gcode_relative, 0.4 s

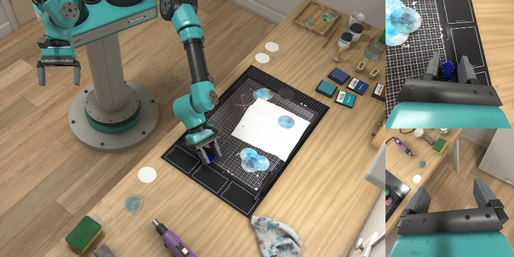R 564 -362 272, 71 -42 -57, -51 -86 0, 93. L 926 -22 32, 78 2 -62, 2 -100 -1, 40. Camera 1461 -536 1175, -47 37 -80, 56 82 5

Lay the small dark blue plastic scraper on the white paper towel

T2 G91 G1 X0.0 Y0.0 Z0.0 A0.0 B0.0 C0.0 S32.0
